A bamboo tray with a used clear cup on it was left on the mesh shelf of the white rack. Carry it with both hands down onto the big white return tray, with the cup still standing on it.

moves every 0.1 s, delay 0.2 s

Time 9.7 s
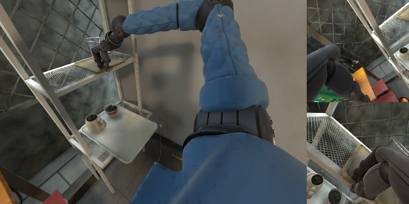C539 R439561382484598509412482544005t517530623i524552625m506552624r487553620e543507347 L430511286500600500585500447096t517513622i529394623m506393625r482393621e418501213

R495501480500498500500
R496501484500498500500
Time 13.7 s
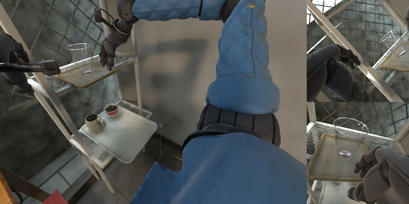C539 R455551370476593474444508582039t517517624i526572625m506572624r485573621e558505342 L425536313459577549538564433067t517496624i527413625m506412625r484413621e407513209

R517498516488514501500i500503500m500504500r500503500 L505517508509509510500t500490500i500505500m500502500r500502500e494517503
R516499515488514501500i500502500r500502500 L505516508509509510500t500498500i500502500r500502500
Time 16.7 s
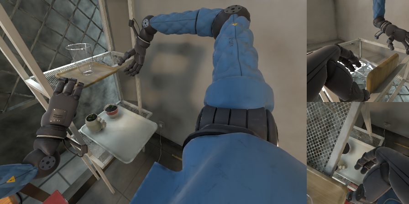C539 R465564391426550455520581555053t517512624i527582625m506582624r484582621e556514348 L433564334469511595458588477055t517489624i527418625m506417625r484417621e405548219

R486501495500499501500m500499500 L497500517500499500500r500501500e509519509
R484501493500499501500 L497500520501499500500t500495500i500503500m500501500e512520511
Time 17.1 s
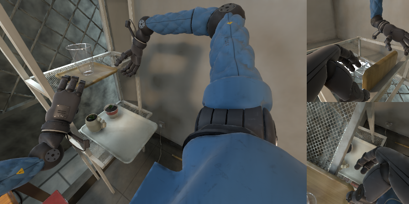C539 R459565390427549453519581555053t517512624i527582625m506582624r484582621e552513349 L431565341468511594458587476054t517489624i527418625m506417625r484418621e409555222

R488500492t500503500i500497500m500497500r500497500 L499500515t500499500m500502500r500502500e514515511
R491499493t500505500i500495500m500494500r500495500 L500500512t500496500i500505500m500505500r500505500e512512509
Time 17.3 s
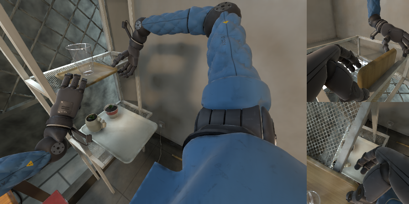C539 R456565388427549453519581556053t517512624i527581625m506582625r484581621e549512349 L430565346468510594458588476050t517486624i527420625m506418625r484419621e412559225

R494499494i500495500m500495500 L500499508t500496500i500505500m500505500e510509507
R497499496t500504500i500495500m500495500r500495500 L500499503t500496500i500505500m500505500r500505500
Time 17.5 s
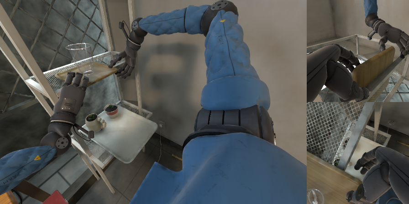C539 R453566387427549453519581556049t517514624i527580625m506580625r484580621e547511349 L430566349467510594458588475048t517485624i526421625m506420625r484420621e414562227

Rt500504500i500495500m500495500r500495500 Lt500496500i500505500m500505500r500505500
Rt500504500i500495500m500495500r500495500 Lt500496500i500505500m500505500r500505500
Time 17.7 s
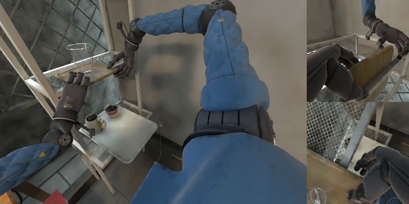C539 R452566386427549453519581556043t517517624i526576625m506576625r485577621e547511349 L430566351467511594458588475041t517482624i526425625m506423625r485423621e415563227

Rt500504500i500496500m500495500r500496500 Lt500496500i500505500m500505500r500505500
Rt500504500i500496500m500495500r500496500 Lt500496500i500505500m500505500r500505500
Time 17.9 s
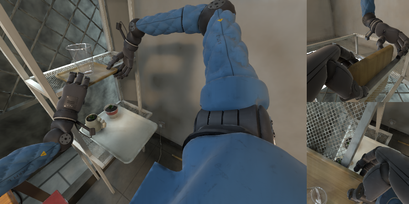C539 R451566386427549453519581556037t517519624i526573625m506573625r485573621e546511349 L430566351467511594458588476036t517480624i526428625m506426625r485427621e415563227

Rt500504500i500496500m500495500r500496500 Lt500495500i500505500m500505500r500505500
Rt500504500i500496500m500494500r500496500 Lt500495500i500505500m500505500r500505500
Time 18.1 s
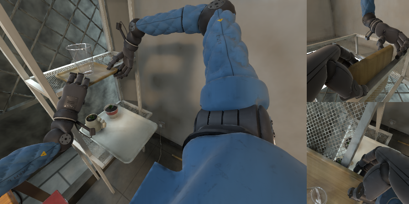C539 R452566386427549453519581556032t517521624i526571625m506570625r485571621e547511349 L430566351467511594458588476031t517478624i526431625m506430625r485430621e415563227

Rt500505500i500495500m500494500r500496500 Lt500495500i500505500m500505500r500505500
Rt500505500i500496500m500494500r500496500 Lt500495500i499505500m500505500r500505500
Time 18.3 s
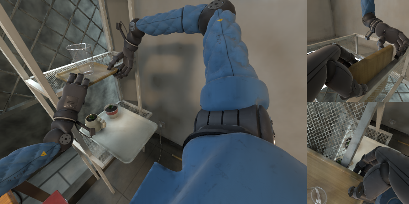C539 R452566386427549453519581556027t517524624i525568625m506566625r486568621e547511349 L430566351467511594458588476025t517475624i525434625m506433625r486433621e415563227

Rt500505500i500495500m500494500r500496500 Lt500495500i500501500m500505500r500505500
Rt500505500i500495500m500494500r500496500 L501499498t500495500m500505500r500505500
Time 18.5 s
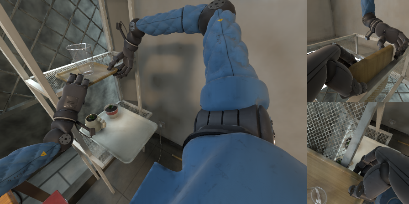C539 R452566386427549453519581556021t517526624i525565625m506562625r486566621e547511349 L430566351467510594458588476019t517472624i525436625m506436625r486436621e415563227

Rt500505500i500495500m500494500r500496500 Lt500494500m500505500r500505500
Rt500505500i500495500m500494500r500496500 Lt500494500m500505500r500505500
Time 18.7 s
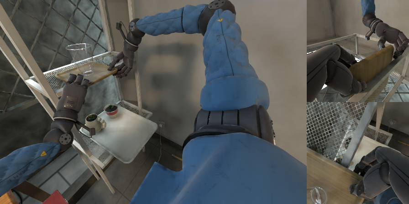C539 R452566386427549453519581556015t517529624i525562625m506559625r486563621e546511349 L430566351467510594458588476014t517469624i525436625m506439625r486439621e415563227

Rt500504499i500498499m500499499r501494500 Lt500494500m500505500r500505500
Rt501514495i499493497m500498498r501492500 Lt500499500m500506500r500505500
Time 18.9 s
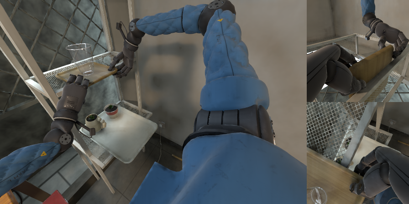C539 R452566386427549453519581556011t517531624i525561625m506556625r486561621e547511349 L430566351467510594458588476011t517466624i525436625m506441625r486441621e415563227

Rt502523491i499488495m500496497 Lt500493498i500505499m500501499r500502500
Rt503524490i499486494m500494496 Lt501484494i499511497m500503498
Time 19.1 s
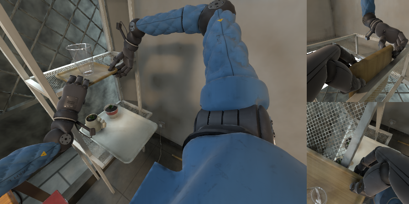C539 R452566386427549453519581555008t517532624i525560625m506554625r487557621e547511349 L430566351467511594458588476007t517464624i525435625m506445625r487445621e415563227

Rt502522491i499485494m500493496r500498500 Lt502474489i499515495m500505496r500502499
Rt502521492 L501498498t502474488i499515494r500503498
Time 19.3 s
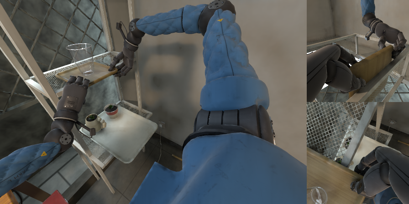C539 R451566386427549453519581555004t517536622i525560624m506554624r487553621e547511349 L430566351467511594458588476005t517463624i525437625m506446625r487446621e415563227

Ri499485494 Li499516494m500506497r500505498
Lt502475489
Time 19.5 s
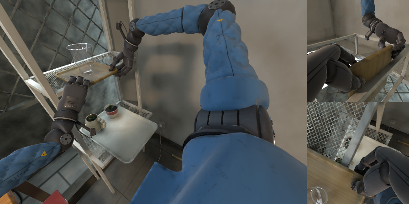C539 R452566386427549452519581555004t517536622i525559624m506554624r487552621e547511349 L431567351467511594458588476002t518461623i525438625m506447624r487447621e415563227

Lr500504499
R501497498 L501496498
R503494497 L502493497
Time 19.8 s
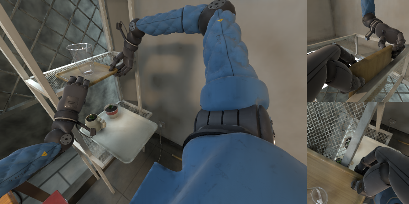C539 R452566386427549452519581555004t517536622i525559624m506554624r487551621e547511349 L431566351467510594458588476002t518462623i525438625m506447624r487447621e415563227

R504492497 L503491496e499503498
R504490496 L504490495e499507498
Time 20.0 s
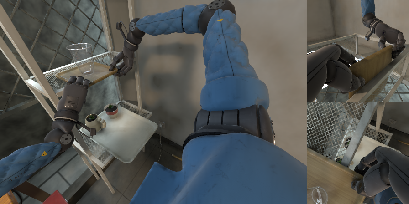C539 R452565386427549452519581555004t517536622i525560624m506554624r487551621e547511349 L431566351467511594458588476002t518462623i525438625m506447624r487447621e415563227

L503493496
R501496498t500518493i499483494m500492497
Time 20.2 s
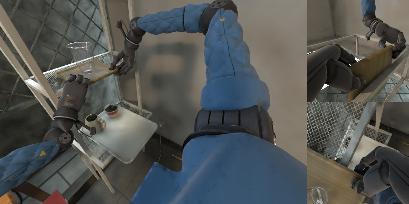C539 R453563385427549452519581555003t519538622i525560625m506554624r487551621e548510348 L432564351467511594459588476001t520461624i525439624m506448623r487448621e414564226

L500497498t498475489m500504499
hold
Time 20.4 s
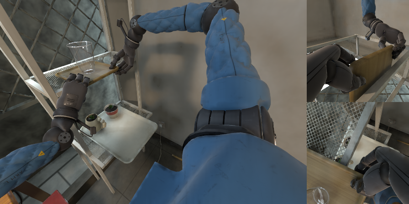C539 R453563385427549452519581555002t519538622i525561625m506554624r487551621e548510348 L432563351467511594459588476001t520461624i525439624m506448623r487448621e414564226

hold
Rt498517493i499482493m500492495
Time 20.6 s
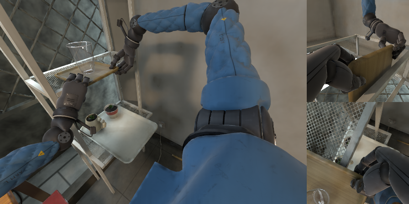C539 R453563385427549452519582555002t519538622i525560625m506554625r487551621e548510348 L432563350467511594459588476001t520461624i525439624m506448624r487448621e414564226

R501498497502500500500
R504498495 L504498496
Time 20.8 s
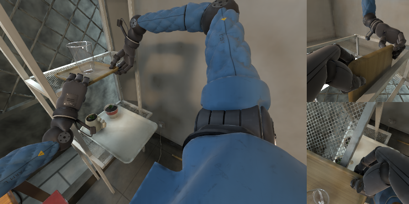C539 R453563385427549452519582555002t519538622i525560625m506554625r487551621e548510348 L432563350467510594459588476001t520461624i525439624m506448624r487448621e414564226

R507498493 L508497493e500508497
R511497490 L512497490t497475489i499514495m500503498r500503498e500514495
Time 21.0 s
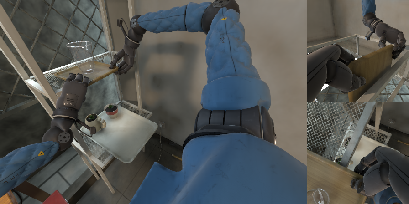C539 R454563385427549453519581555002t519538622i525560625m506554624r487551621e550510348 L432563350467510594459588476001t520461624i525439624m506448624r487448621e414564226

R515497487 L515497488
R520497484 L520497485
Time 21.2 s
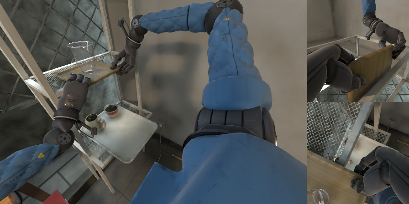C539 R456563383427549453518581555002t519538622i525560625m506554624r487551621e552510347 L435563348467511594459588476001t520461624i525439624m506448624r487448621e414568224

R524496482 L524496482
R529496479t497517493e530507492 L529497478e500515493
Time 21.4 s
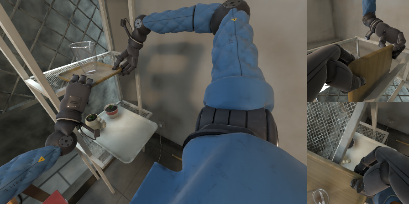C539 R460562380427549453518581555002t519538622i525560625m506554624r487551621e558512346 L439563346467510594459588476001t519461624i525439624m506448624r487448620e413569223

R532497476e533506488 L531496476e502518493
R533498473501499499500e531497482 L533497474t496475488e502514495
